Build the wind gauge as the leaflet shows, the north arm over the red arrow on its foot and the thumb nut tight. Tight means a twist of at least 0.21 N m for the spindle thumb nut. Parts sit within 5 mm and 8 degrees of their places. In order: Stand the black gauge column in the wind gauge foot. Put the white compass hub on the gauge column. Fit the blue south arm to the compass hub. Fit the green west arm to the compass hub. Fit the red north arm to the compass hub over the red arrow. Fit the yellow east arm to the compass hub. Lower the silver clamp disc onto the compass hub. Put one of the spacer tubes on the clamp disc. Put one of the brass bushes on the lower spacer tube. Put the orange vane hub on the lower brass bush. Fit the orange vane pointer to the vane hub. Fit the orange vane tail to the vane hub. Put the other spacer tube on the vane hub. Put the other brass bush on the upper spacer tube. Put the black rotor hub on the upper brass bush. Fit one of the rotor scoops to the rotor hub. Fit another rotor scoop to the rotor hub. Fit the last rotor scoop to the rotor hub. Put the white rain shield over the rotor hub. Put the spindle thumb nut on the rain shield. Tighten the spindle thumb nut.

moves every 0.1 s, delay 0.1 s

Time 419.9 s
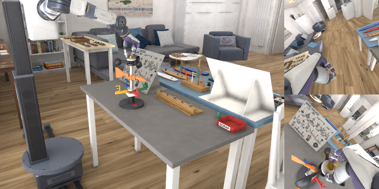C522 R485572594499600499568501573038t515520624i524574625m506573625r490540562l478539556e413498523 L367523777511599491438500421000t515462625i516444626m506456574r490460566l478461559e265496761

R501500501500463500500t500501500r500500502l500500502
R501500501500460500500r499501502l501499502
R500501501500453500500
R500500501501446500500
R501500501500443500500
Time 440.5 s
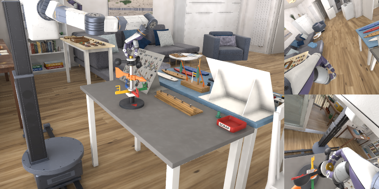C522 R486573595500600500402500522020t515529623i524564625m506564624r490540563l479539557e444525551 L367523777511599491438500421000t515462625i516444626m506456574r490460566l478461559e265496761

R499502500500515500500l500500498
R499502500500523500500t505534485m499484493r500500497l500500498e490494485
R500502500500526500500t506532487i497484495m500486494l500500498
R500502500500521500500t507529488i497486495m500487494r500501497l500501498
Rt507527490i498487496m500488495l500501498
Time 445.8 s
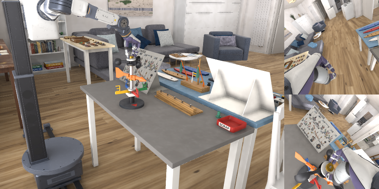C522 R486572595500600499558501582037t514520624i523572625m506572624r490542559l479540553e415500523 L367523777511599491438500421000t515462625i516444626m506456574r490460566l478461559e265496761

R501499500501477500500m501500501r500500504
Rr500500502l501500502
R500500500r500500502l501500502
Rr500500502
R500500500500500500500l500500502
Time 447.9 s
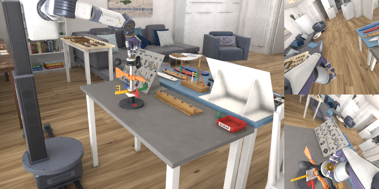C522 R486573594500600500529500596020t515529624i524564625m505563624r490540561l479540555e418504525 L367523777511599491438500421000t515462625i516444626m506456574r490460566l478461559e265496761

Rt502527490i497487496m501488495r500501497l500501498
Rt501524492i498489497m500489496l500501498
R500501500t501523492i498490497r500501498
R500503500500501500500t501522493m499490496r500501499l500501499
R500503500500509500500t501521493i498491497
R500503500499519500500r500501499
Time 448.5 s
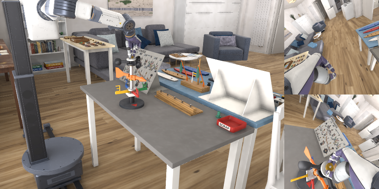C522 R486573594500600500529500596021t515528624i524564625m506564625r490541557l478541551e418504525 L367523777511599491438500421000t515462625i516444626m506456574r490460566l478461559e265496761

R500503500499525500500r500501499
R500503500500525500500t504523493i498489497m500489496r499501499
R501502500500517500500t507524492m500488495
hold
R501502499500502500500
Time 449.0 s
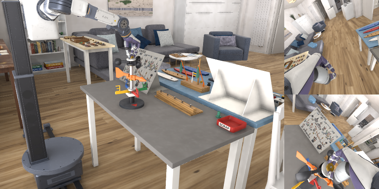C522 R485573595500600499560500580020t509529623i524563625m506564625r490542556l478541551e414499523 L366523777511599491438500421000t515462625i516444626m506456574r490460566l478461559e265496761

R501502499t511523493m500489496r500501500
hold
R501502499500505501500t512522493i497491497
R501503499500514501500
R500503499500522500500t512521494m499490496
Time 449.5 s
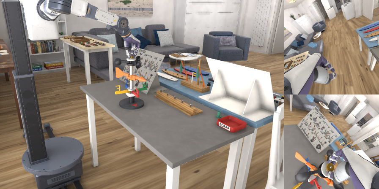C522 R485573595500600500562500578020t510529624i524563625m507564625r490543556l478541551e414499523 L367523777511599491438500421000t515462625i516444626m506456574r490460566l478461559e265496761

R499502501500525500500
R499502501500521500500
R499502501500512500500t513520494
hold
hold
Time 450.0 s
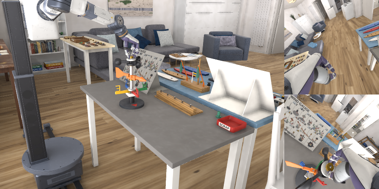C522 R486573594500600500584500555019t510529624i523564625m506563625r490543556l478541551e413497523 L367523777511599491438500421000t515462625i516444626m506456574r490460566l478461559e265496761

R499502501500508501500t514521493
R499502501500514501500
R499502501500518500500
R499502501500517500500t516522493i498489496m499490496
R499501501500511500500
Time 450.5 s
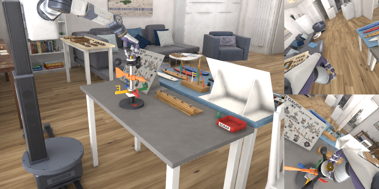C522 R486573594500600500591500541019t510529623i523564625m506564625r490543556l478541551e414498523 L367523777511599491438500421000t515462625i516444626m506456574r490460566l478461559e265496761

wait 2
R499501502t518522492i497487496
hold
Rt509511497i499493498m500495498
R499501502500499501500t499500500i500499500m500501500
Rt500498500i500502500m500502500
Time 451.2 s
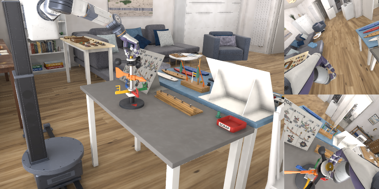C522 R486573594500600500594500533019t509530623i524564625m506563625r490543556l478541551e414498523 L367523777511599491438500421000t515462625i516444626m506456574r490460566l478461559e265496761

R499500502t501496500i500505500m500504500
R499499501500493500500t504492501i500508500m500508500r500499502l500499501
R500499500500480500500t506492501m501508500r500500504l500499504
R501500499500470500500t506495501m501505500r500499504l500499503
R501500499500468500500i499501500l501499505
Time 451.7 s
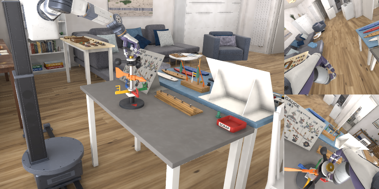C522 R485573595499600499589501546035t511522624i524572625m506572625r490542558l478541553e414497523 L367523777511599491438500421000t515462625i516444626m506456574r490460566l478461559e265496761

R501499499500468500500t502501500r500497504l501499504
R501499500500467500500r500498504l501499504
R500500501501464500500t500501500r500499505
R500500501501463500500r500500502
R500499501501475500500r500500502
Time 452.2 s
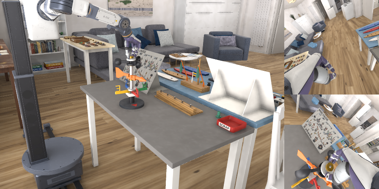C522 R486573594500600499549501587037t515521624i523573625m507573625r490540564l479539559e416500524 L367523777511599491438500421000t515462625i516444626m506456574r490460566l478461559e265496761

hold
hold
hold
hold
hold
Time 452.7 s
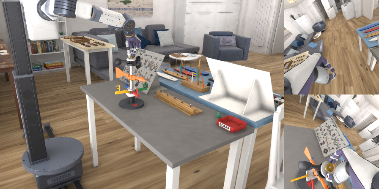C522 R486572595500600500529500596037t515521624i523573625m507573625r490540566l479539559e418503525 L367523777511599491438500421000t515462625i516444626m506456574r490460566l478461559e265496761

hold
hold
Rt500506500i500494500m500495500
Rt500503500i500498500m500499500
R500500499t501515496i500493498m500493498r500501498l500500499
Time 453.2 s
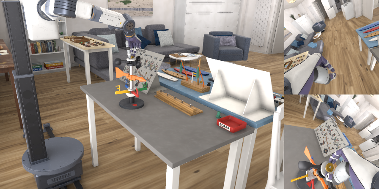C522 R486572595500600500529500596035t515522624i523572625m507572625r490540566l479539559e418503525 L367523777511599491438500421000t515462625i516444626m506456574r490460566l478461559e265496761

Rt500504500i500495500m500496500r500501500l500500501
Rt500498501i500497501
Ri500503501m500497501r500500501
Rm500496501
Rt500508499i500495499m500498500l501500499
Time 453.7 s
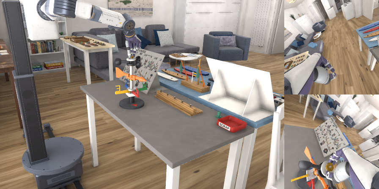C522 R486572594500600500529500596027t515525625i523567626m507566625r490541566l478539560e418503525 L367523777511599491438500421000t515462625i516444626m506456574r490460566l478461559e265496761

Rt502523493i499486496m499492496r500500497l501500498
Rt503530489i498483495m499489494l501500497
Rt502527490i498487496r500500497
Ri498486496m500488495r500500497l501500497
Rr500500497
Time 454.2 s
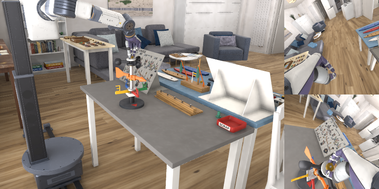C522 R486573594500600500529500596021t516529624i524564625m506564624r490540563l479539557e418503525 L367523777511599491438500421000t515462625i516444626m506456574r490460566l478461559e265496761

R501500501t501524491i498487496r500500497l500500498
R500501501r500500497l500500498
R500502501500501500500t501526491i498487496l500500498
R500503501500510500500t502528490i498486495m499488495r500501497l500501498
R500503501500519500500
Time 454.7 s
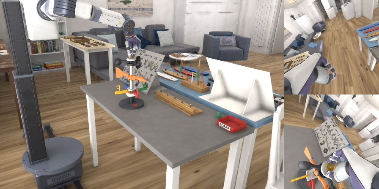C522 R486573594500600500531500595021t516528624i524563625m506564624r490540559l479539553e418503525 L367523777511599491438500421000t515462625i516444626m506456574r490460566l478461559e265496761

R500503500499524500500
R501502500500524500500t504526491i498489497m500489496r500501499l500501499
R502502500500516500500
R502502499500507500500t509526491m499487495l500501499
Rt510524492i498491497m499487495r499501499l500501499
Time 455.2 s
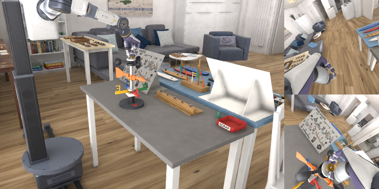C522 R485573595500600500560500580020t509528624i524561625m507565625r490542557l478541552e415498524 L366523777511599491438500421000t515462625i516444626m506456574r490460566l478461559e265496761

Rt511522493i498492497m499488495
Rt511521494m499489496r500501499
R502503499500506500500t511520494i498493498
R502503499500516500500t511520494m498490496
R501503499500524500500t511521494
R501502499500526501500
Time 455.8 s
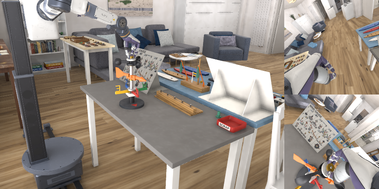C522 R485573595500600500570500571020t511528624i525561625m506565625r490543556l478542551e414497523 L366523777511599491438500421000t515462625i516444626m506456574r490460566l478461559e265496761

R502502499500521500500t512521494
R503502498499513500500
Rt515522494i497494498m500489496
hold
Ri497493497m500487495
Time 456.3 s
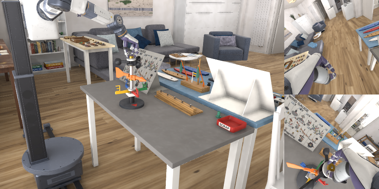C522 R485573596500600500585500553017t518530624i524559624m505566625r490543556l478542551e414496524 L366523777511599491438500421000t515462625i516444626m506456574r490460566l478461559e265496761

Rt501514496i499495499m500490497
R503502496500501500500t499504499i500499500m500497499
Rt498498500i500502500m500501500
Rt498497500i500504500m500504500
R503502496t499495500i500506500m500505500
Rt497492500i500512500m500508500r500500503l501498504
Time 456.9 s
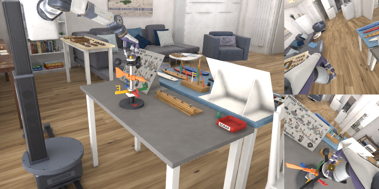C522 R485573595500600500585500553023t520527624i524562625m505568625r490543556l478542551e414496524 L367523777511599491438500421000t515462625i516444626m506456574r490460566l478461559e265496761

Rt495492499i500513500m501504500r500499504l500499503
Rt496495500i499508501r500498507l501498506
Rt498499500i499502501r500499504l500499503
Rr499501503l500500503
Ri500499500r500500502l500500502
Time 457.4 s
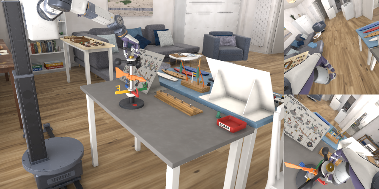C522 R486573595500600500585500552039t515520624i523574626m506573625r490541562l478539557e414496524 L367523777511599491438500421000t515462625i516444626m506456574r490460566l478461559e265496761

Ri500499500r500500502
hold
Rr500499501l501500501
Rr500499501
Rr500499501
R500499500r500500501l500500501
R500497499r500500501
R500497499500493500500
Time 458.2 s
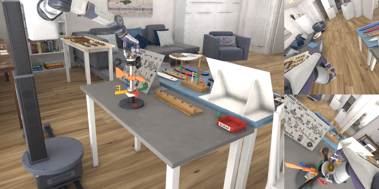C522 R486573595500600500585500552038t515520624i523573626m506573625r490540565l479539559e414496524 L367523777511599491438500421000t515462625i516444626m506456574r490460566l478461559e265496761

R500499499500482500500
R500500500500473500500
R501500499500469500500
R501500500500467500500
R501500500500466500500
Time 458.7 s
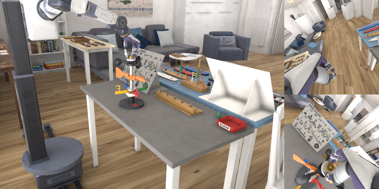C522 R486572594499600499564501577038t515520624i523573626m506573625r490540566l479539560e414496524 L367523777511599491438500421000t515462625i516444626m506456574r490460566l478461559e265496761

R500500501500463500500
R500500501500456500500
R500499501500458500500
R500500500500475500500
hold
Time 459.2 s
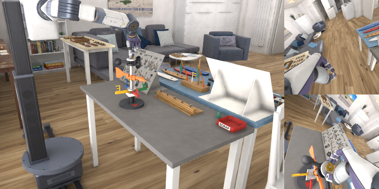C522 R486572595500600500501500600038t515520624i523573626m506573625r490540566l479539560e422508527 L367523777511599491438500421000t515462625i516444626m506456574r490460566l478461559e265496761

R499500499500499500500
hold
hold
hold
hold
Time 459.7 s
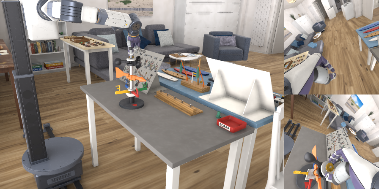C522 R486572594500600500494500600038t515520624i523573626m506573625r490540566l479539560e423509528 L367523777511599491438500421000t515462625i516444626m506456574r490460566l478461559e265496761

hold
Rt500509500i500494500m500491500
Rt500511500m500489500
R500500501t500506500i500494500m500495500
R500500501t500499500i500494500
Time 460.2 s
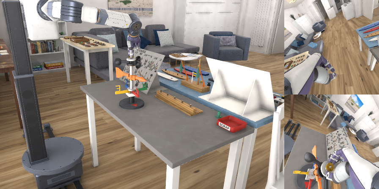C522 R486572594500600500494500600026t515527624i523568626m506566625r490540566l479539560e423509528 L367523777511599491438500421000t515462625i516444626m506456574r490460566l478461559e265496761

Rt500507498i500496499m500496498r500500499l500500499
Rt502523493i499491497m499488496r500500497l500500498
Rt503529490i498488496m499486495l501500497
R500500500m499488495r500500497
R500501500i498488496m500488495r500500497l501501497
R500502500500505500500t502526491r500500497
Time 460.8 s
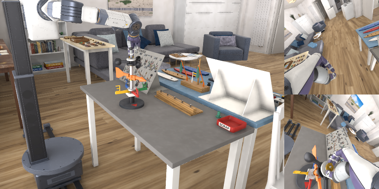C522 R486572594500600500494500600021t515528624i523565625m506564625r490540563l479539557e423510528 L367523777511599491438500421000t515462625i516444626m506456574r490460566l478461559e265496761

R499502501500515500500t502524492m500489496r500500497l500500498
R499502501500523500500t503526490m499488495r500500497l500500498
R500501501500526500500t505527490l500500498
R500501501500520501500t507529489i499488496m499486494r500501497l500501498
R501501501500511500500t510528490i499489497l500501498
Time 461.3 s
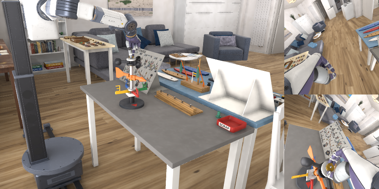C522 R485573594500600499520501598020t510529624i523563625m506564625r490540559l479540553e419504525 L367523777511599491438500421000t515462625i516444626m506456574r490460566l478461559e265496761

R501501501500504500500t512527491i498490497m500486495
Rt513526491i498492497m500487495r499501499l500501499
Rt513524492m500488495
R501501500500502500500t513521494i498494498m499489496r499502499
R500501500500510500500t513520494m499490496
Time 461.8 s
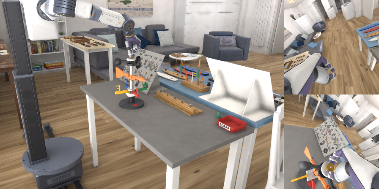C522 R485573595500600499530501595020t510529624i524563624m507564625r490542556l478542551e418502525 L367523777511599491438500421000t515462625i516444626m506456574r490460566l478461559e265496761

R500501500500520500500
R499501500500526500500t513520494
R499501500500525500500t515521494m499489496
R500501501500516500500t516523493i498492498m499488495
R501501500t510524491i498492497m499486494
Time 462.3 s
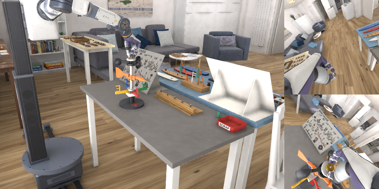C522 R485573595500600500557501582021t514528624i524563625m506566626r490543556l478542551e415497524 L367523777511599491438500421000t515462625i516444626m506456574r490460566l478461559e265496761

Rt509525491
R501501499500501500500
Rt509526491i498492498m500485494
Rt505513496i499496499m500492497
Rt500499500i500499500m500499500
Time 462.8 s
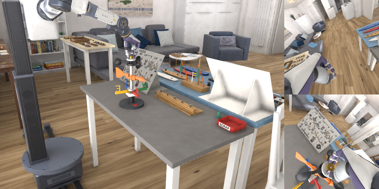C522 R485573595500600500562500579021t515528624i524563625m506566625r490543556l478542551e415496524 L367523777511599491438500421000t515462625i516444626m506456574r490460566l478461559e265496761

Rt500498500i500502500m499502500
Rt501496500i500504500m500504500
R501501499t501490500i500512500m500510500r500499502l500499501
Rt500490500i500514500m500510500r501497503l500500503
Rt500494500i499510501m500506500r500498506l500499504
Ri499503501r500499504l501497504
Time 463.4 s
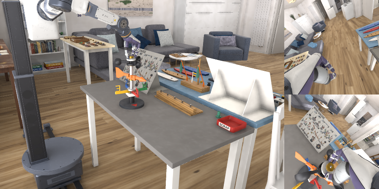C522 R486573594500600500562501578041t516519624i524574625m506575626r490541558l478541552e415496524 L367523777511599491438500421000t515462625i516444626m506456574r490460566l478461559e265496761

Rl501498505
Rr500500502
R500494500r500500502
R500484500t499500500r500500502l500500502
R500478500r500500502
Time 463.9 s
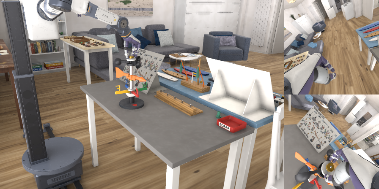C522 R485572595500600500562501578045t516517624i523577626m506577626r490540563l479539558e415496524 L367523777511599491438500421000t515462625i516444626m506456574r490460566l478461559e265496761

R499479500r500500502
R499486500r500500502
hold
hold
hold
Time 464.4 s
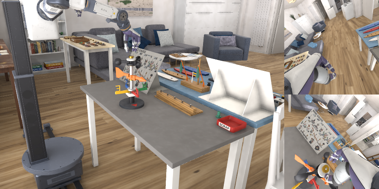C522 R485564595500600499562500578045t515517624i523577626m506577626r490540566l478539560e412493523 L367523777511599491438500421000t515462625i516444626m506456574r490460566l478461559e265496761

hold
R495487503501500501500t500495500i500506500m501506500e496500498
R491472507502500502500t500483500i500517500m501517500
R487458511502500503500t500481500i500519500m500519500
R484452514503500504500
R484449515503500504500
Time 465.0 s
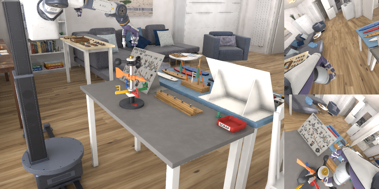C522 R482554597497600502562500578074t515503625i523592626m507592626r490540566l478539560e410492522 L367523777511599491438500421000t515462625i516444626m506456574r490460566l478461559e265495761

R485450515503500504500
R485452514503500504500
R486455513503500504500
R489465510503500504500
R492476507
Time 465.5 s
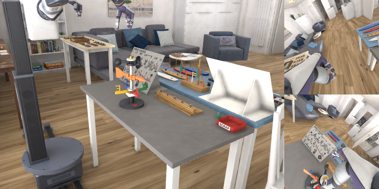C522 R474529604491599507562500578085t515497624i523597626m506597626r490540566l478539560e409492522 L367523777511599491438500421000t515462625i516444626m506456574r490460566l478461559e265495761

R496489504
hold
hold
hold
hold
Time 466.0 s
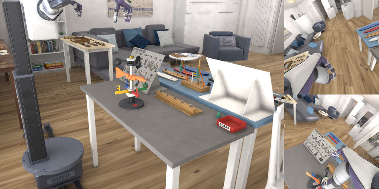C522 R472523607489599508562500578085t515497624i523597626m506597626r490540566l478539560e411493522 L367523777511599491438500421000t515462625i516444626m506456574r490460566l478461559e265495761

hold
hold
hold
hold
hold
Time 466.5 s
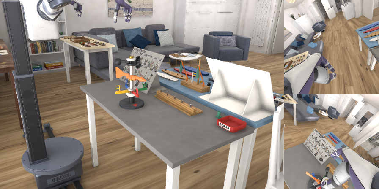C522 R472523607489599508562500578085t515497624i523597626m506597626r490540566l478539560e411493522 L367523777511599491438500421000t515462625i516444626m506456574r490460566l478461559e265495761

done
